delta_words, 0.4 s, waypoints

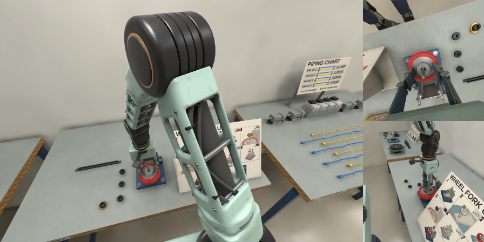R -153 623 371, 0 100 0, -97 0 -23, 55. Base. Camera 715, 0 66 75, 100 0 0

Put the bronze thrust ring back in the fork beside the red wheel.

R left 4 up 64 near 2 tipaway 0 close 7 B500500500
